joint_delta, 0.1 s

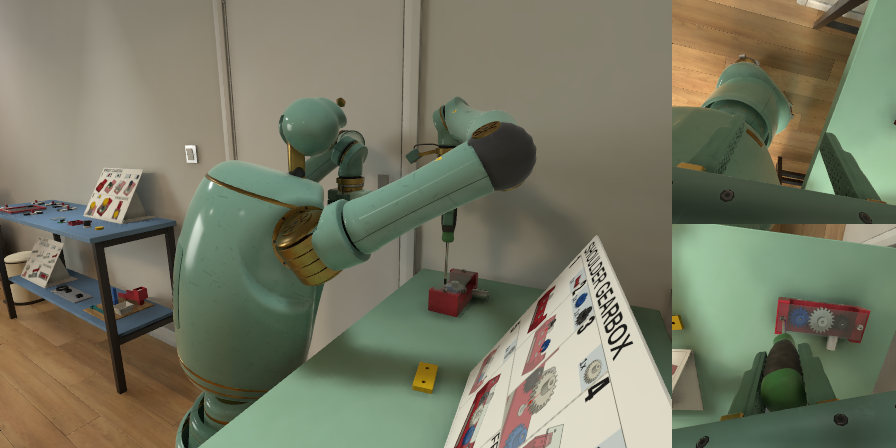R joints 142 35 -91 106 -100 122 62, 467 -130 226, -1 2 -100, 52 85 1, 29. L joints 140 23 -83 135 155 -100 1, 306 61 154, 0 0 -100, 63 -78 0, 75. Torso joints 148. Base. Camera -3 -829 399, 28 93 -22, 96 -30 -2

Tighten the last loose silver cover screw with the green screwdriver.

R513497483497511494195491 B500500500
